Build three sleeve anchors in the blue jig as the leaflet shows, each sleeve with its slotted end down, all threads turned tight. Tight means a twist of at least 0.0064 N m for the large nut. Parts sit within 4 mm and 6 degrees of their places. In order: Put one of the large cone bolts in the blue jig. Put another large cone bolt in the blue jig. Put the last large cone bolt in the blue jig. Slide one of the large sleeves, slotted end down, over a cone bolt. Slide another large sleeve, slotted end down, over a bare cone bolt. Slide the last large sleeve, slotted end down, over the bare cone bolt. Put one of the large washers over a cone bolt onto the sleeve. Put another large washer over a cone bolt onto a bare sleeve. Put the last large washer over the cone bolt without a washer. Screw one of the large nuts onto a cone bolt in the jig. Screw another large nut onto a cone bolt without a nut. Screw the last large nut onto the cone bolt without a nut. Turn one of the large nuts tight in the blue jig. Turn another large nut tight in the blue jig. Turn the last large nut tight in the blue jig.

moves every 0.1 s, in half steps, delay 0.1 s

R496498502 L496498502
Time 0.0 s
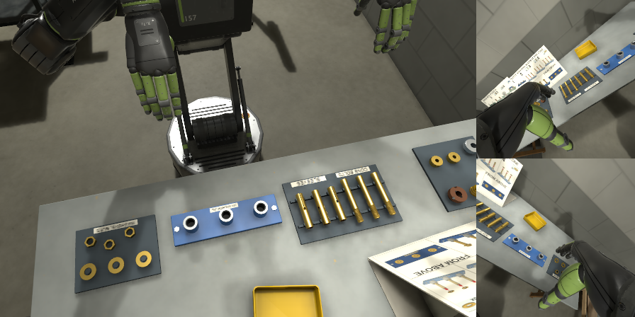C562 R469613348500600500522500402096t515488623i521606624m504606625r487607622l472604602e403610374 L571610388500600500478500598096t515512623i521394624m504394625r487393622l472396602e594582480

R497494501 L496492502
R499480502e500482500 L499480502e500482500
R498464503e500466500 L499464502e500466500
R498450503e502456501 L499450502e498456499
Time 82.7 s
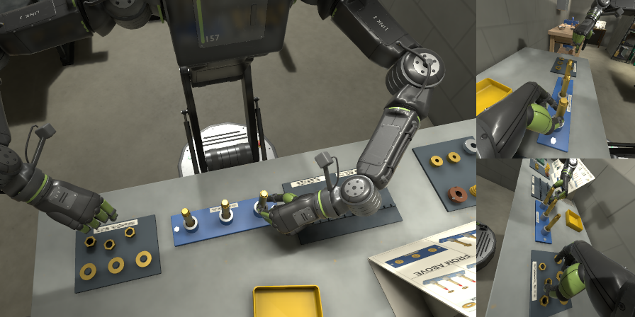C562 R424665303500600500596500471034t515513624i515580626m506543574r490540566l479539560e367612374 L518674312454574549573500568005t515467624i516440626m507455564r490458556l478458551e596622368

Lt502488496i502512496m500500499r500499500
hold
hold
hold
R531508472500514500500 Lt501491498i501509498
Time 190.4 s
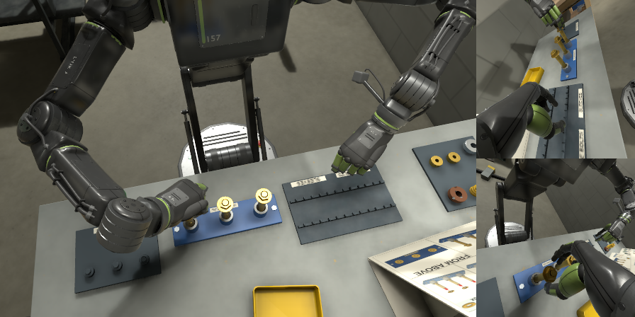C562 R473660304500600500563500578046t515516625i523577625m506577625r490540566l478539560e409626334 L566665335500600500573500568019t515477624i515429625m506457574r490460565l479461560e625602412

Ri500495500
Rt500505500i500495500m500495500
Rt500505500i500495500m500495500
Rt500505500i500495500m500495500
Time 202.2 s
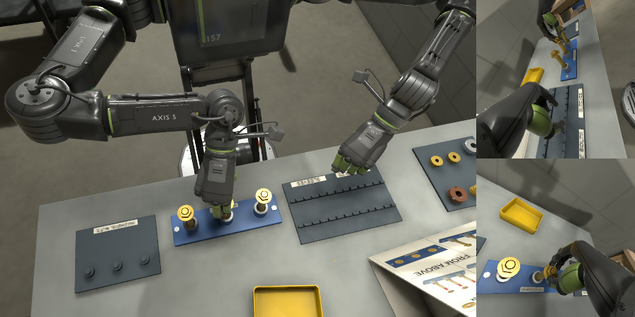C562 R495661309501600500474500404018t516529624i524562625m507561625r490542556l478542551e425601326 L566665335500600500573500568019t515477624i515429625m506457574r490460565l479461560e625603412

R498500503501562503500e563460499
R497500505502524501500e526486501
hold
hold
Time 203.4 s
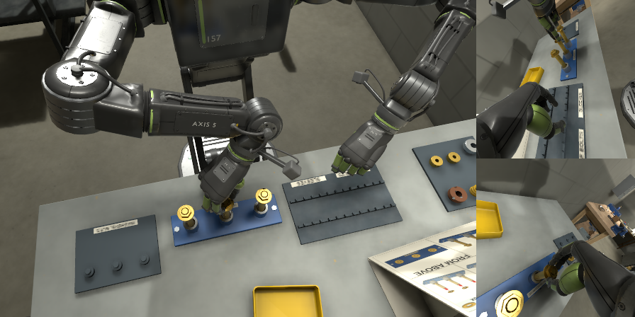C562 R495661309500600500426500433023t515526625i524565625m507564625r491542557l478542551e441591326 L566665335500600500573500568019t515477624i515429625m506457574r490460565l479461560e625603412

R508456503501466498500i500509500m500510500l501497504e483466508
R514478504501434498500m500503500r500499506l501499505e466480508
R516492506500412500500e451488508
R517496507500404500500r499500504l500500503e441496509
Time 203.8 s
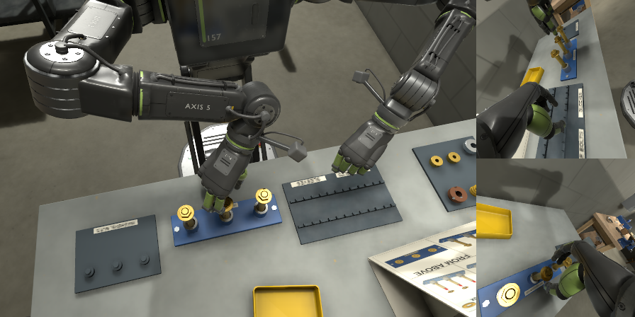C562 R497652309500600500444500417046t515516625i524577626m507578625r491540561l479539556e437583328 L566665335500600500573500568019t515477624i515429625m506457574r490460565l479461560e625603412

R519496508500402500500e434500509
R521498509500400500500l500500502e430508511
R522498507501400498500r500500501e429514513
R519498508499402497500e432516515
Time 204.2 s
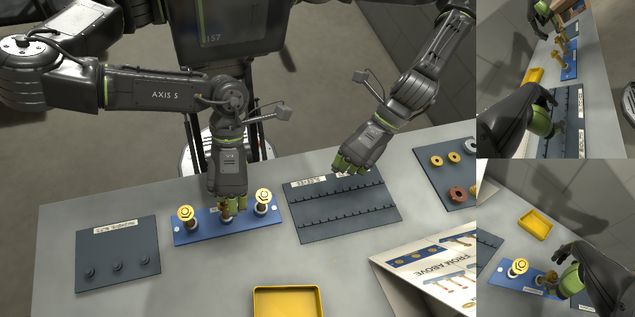C562 R501652311499600500513501401046t515516625i524577626m507577625r490540565l478539559e424583330 L566665335500600500573500568019t515477624i515429625m506457574r490460565l479461560e625603412

R516498506499408497500e445516514
R516498506501410498500e462514510
R517498504501418498500e477512506
R516496501499426497500
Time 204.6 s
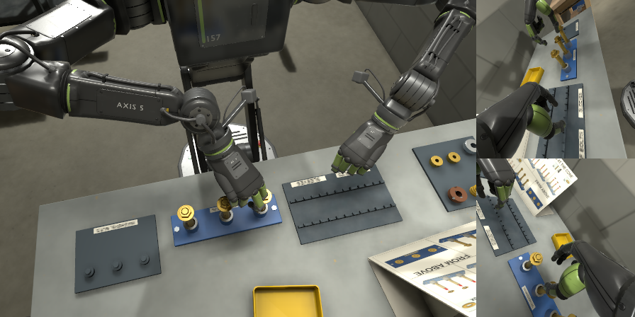C562 R505652312499600500574501433046t515516625i524577626m507577625r490540566l478539560e413585332 L566665335500600500573500568019t515477624i515429625m506457574r490460565l479461560e625603412

R515496503499430497500
R517496504501428498500e506558484
R516498506500424500500e517590478
R516500506500420500500e534584477
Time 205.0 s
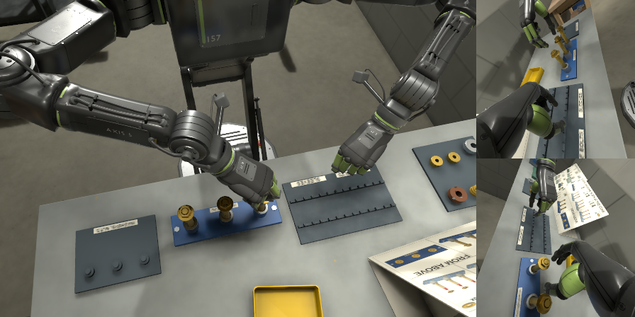C562 R509652312499600500598501481046t515516625i524577626m507577625r490540566l478539560e412592331 L566665335500600500573500568019t515477624i515429625m506457574r490460565l479461560e625603412

R517498507500412500500e559560477
R521498509501406498500e579536476
R521502509501406498500e590524481
R517506507498420499500e584514486
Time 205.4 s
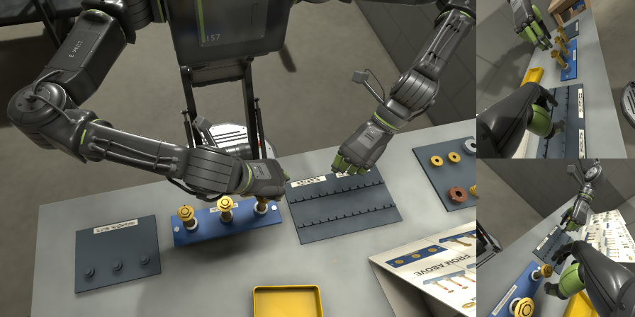C562 R513652314499600501590500544046t515516625i524577626m507577625r490540566l478539560e424606326 L566665335500600500573500568019t515477624i515429625m506457574r490460565l479461560e625603412

R510514507498446499500
R504528505500472500500
R499534502
R497534501
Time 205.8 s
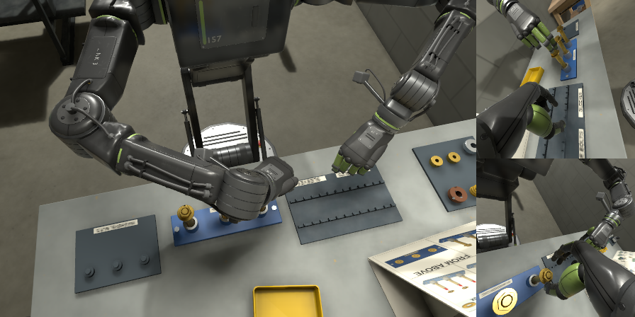C562 R517655315500600501563499577046t515516625i524577626m507577625r490540566l478539560e436609324 L566665335500600500573500568019t515477624i515429625m506457574r490460565l479461560e625603413

R497518501
hold
hold
R498498503
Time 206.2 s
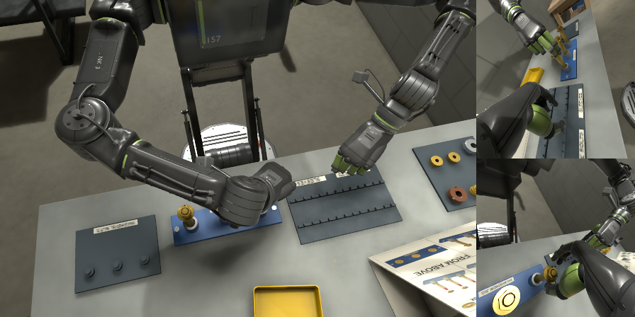C562 R517660315500600501563499578046t515516625i524577626m507577625r490540566l478539560e437612325 L566665335500600500573500568019t515477624i515429625m506457574r490460565l479461560e625603412

hold
Rt500506500i500495500m500495500
hold
Rt500505500i500494500m500495500
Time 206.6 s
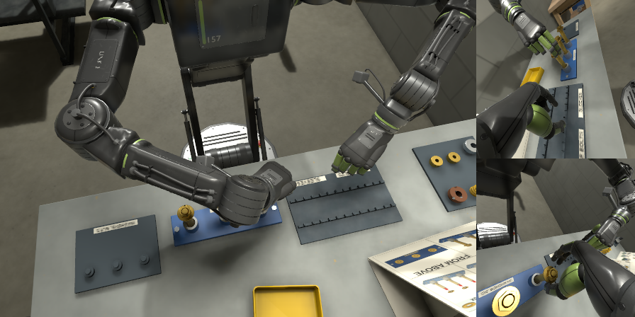C562 R517660315500600500563500578044t515517625i524576626m507576625r490540566l478539560e437612325 L566665335500600500573500568019t515477624i515429625m506457574r490460565l479461560e625603412

Rt500505500i500494500m500495500
Rt500505500i500494500m500495500
Rt499505500i500494500m500495500
Rt499505500i500494500m500495500
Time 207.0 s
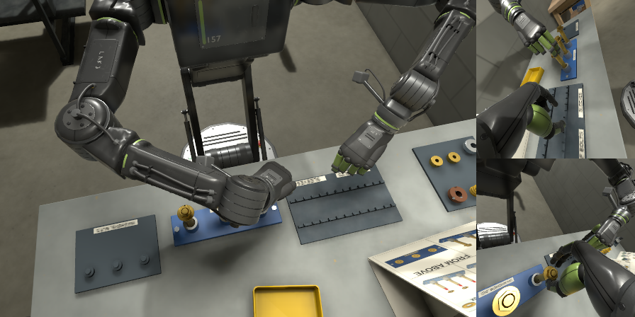C562 R517660315500600500563500578029t516524625i524568626m507569625r490540566l478539560e437612325 L566665335500600500573500568019t515477624i515429625m506457574r490460565l479461560e625603412

Rt500505500i500494500m500495500
Rt500506500i500494500m500495500
Rt500501500i500494500m499500500
Ri500494500
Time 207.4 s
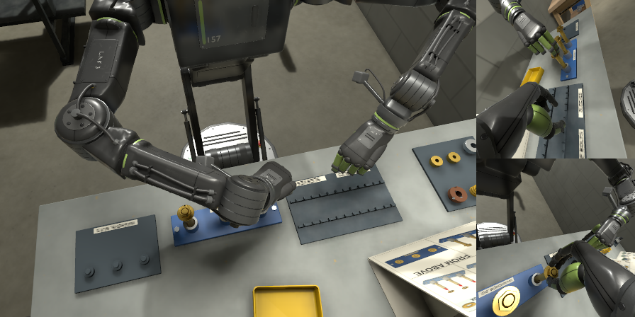C562 R517660315500600500563500578019t515529625i524561626m507564626r490540566l478539560e437612325 L566665335500600500573500568019t515477624i515429625m506457574r490460565l479461560e625603412

Rt500507498i499498499m500497499
Rt501512497i499498498m500495498r500500498l501500498
Rm500496499r500500497
Ri499496499m500495499r500500497l501500497
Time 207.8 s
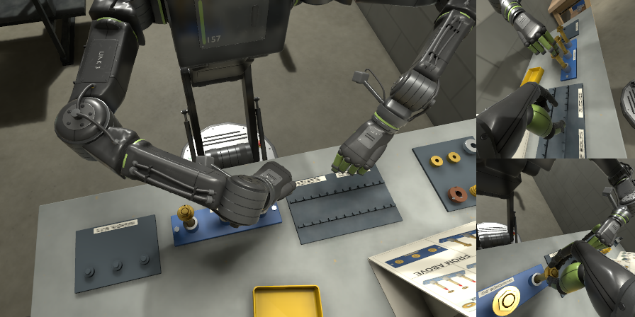C562 R517660315500600500563500578016t515529625i524559626m506563625r490540566l479539559e437612325 L566665335500600500573500568019t515477624i515429625m506457574r490460565l479461560e625603412

Ri499496499r500500497
R499502502m500494498r500500497l501500498
R497504501498516499500r500500497l500500498
R497504501499556502500t501511497r500500497l500500498
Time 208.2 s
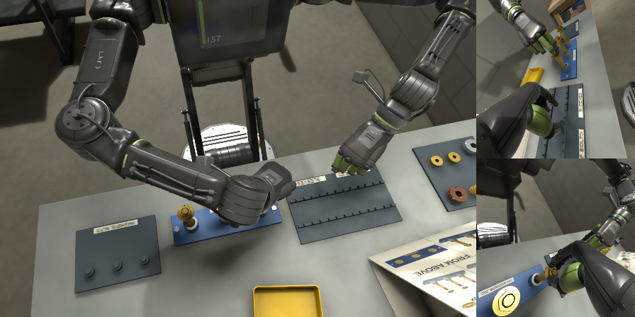C562 R517660315500600500563500578016t515530625i524558625m506563626r490540562l479539556e437612325 L566665335500600500573500568019t515477624i515429625m506457574r490460565l479461560e625603412

R496504499499590502500t501512497i499496499l500500498e423484511
R497502501500600500500t501513496i499495498m500494497r500501497l500501498e425460512
R497500501499594497500l500501498e446426512
R498500503499580497500e473408511
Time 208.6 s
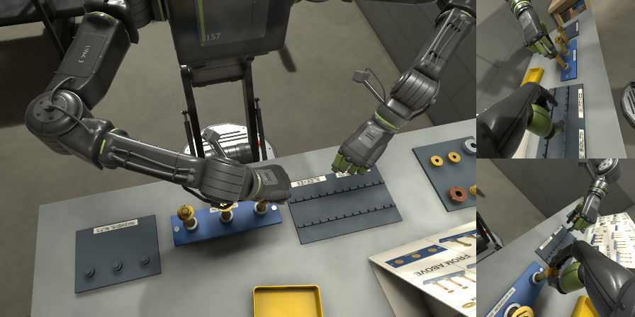C562 R517661314499600500594501533015t515530624i524558625m506563625r490540559l479540553e424607326 L566664335500600500573500568019t515477624i515429625m506457574r490460565l479461560e625602412

R498500503500566500500e495412511
R497500501500560500500m500493498r500501499l500501499e508428510
R496500502500558500500e517436511
R496500502500558500500e522452507
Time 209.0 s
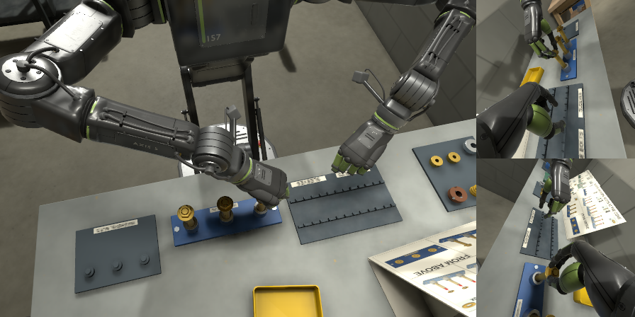C562 R517661314499600500598501481015t515531624i524558625m506564625r490541557l478541552e421589328 L566665336500600500573500568019t515477624i515429625m506457574r490460565l479461560e625603412

R496500502501560498500i499496499r499502499
R498500503500562500500
R499500502500572500500
R497500501500588500500e554502491
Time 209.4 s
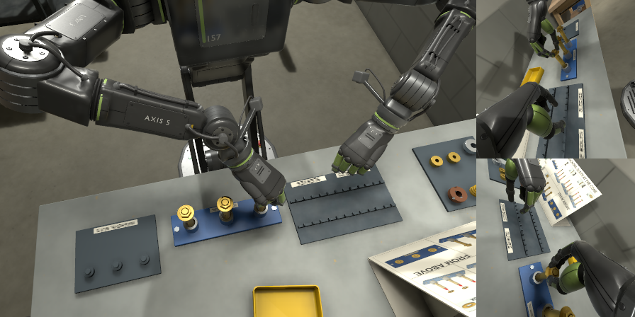C562 R517661314500600500581500441015t515531624i524558625m507564625r490543556l478542551e425583329 L566665335500600500573500568019t515477624i515429625m506457574r490460565l479461560e625603412

R497500501500600500500e576498491
R499500502500604500500e593500495
R499500502502608501500e600506497
R498500503501610503500e600512502
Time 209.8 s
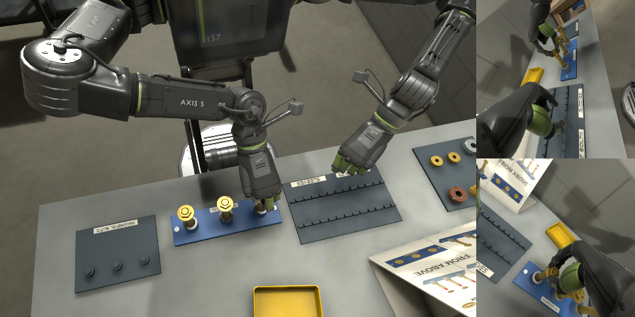C562 R517661314501600500524500403015t515531624i524558625m507564625r490543556l478542551e439583328 L566665335500600500573500568019t515477624i515429625m506457574r490460565l479461560e625603412

R497502505501610503500e595520506
R497502505502608501500t502512497m499492497e585528509
R497502505502584501500e560526507
R497502505502542501500
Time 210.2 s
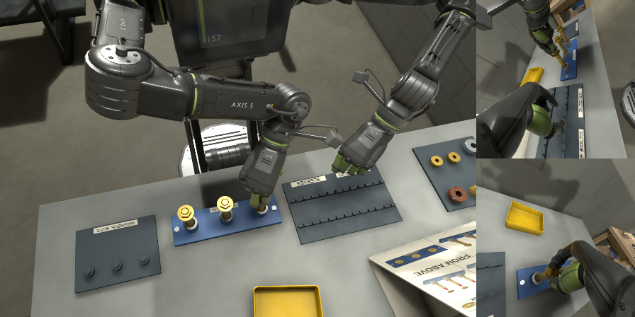C562 R517661314501600499447500415015t515531624i524558625m506564625r490543556l478542551e458586329 L566665335500600500573500568019t515477624i515429625m506457574r490460565l479461560e625603412

hold
hold
hold
hold
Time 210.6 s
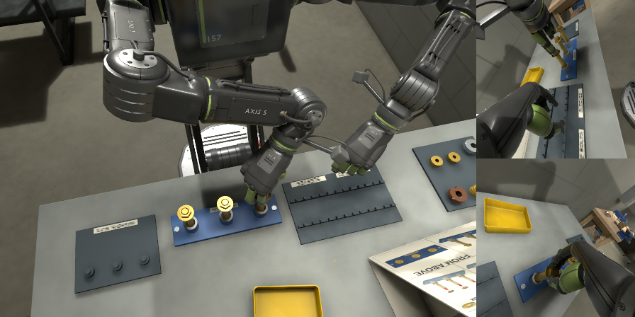C562 R517661314500600499432499427015t515531624i524558625m506564625r490543556l478542551e462588329 L566665335500600500573500568019t515477624i515429625m506457574r490460565l479461560e625603412

R497500505503506499500t501506499i500498500m500496499 Lt500513500i500487500
R497500505503512499500t499500500i500499500m500499500 Lt500514500i500486500
R497498505502514501500t500498500i500502500m500502500 L498496503
R497492505502512501500t500496500i500505500m500504500 L498490506
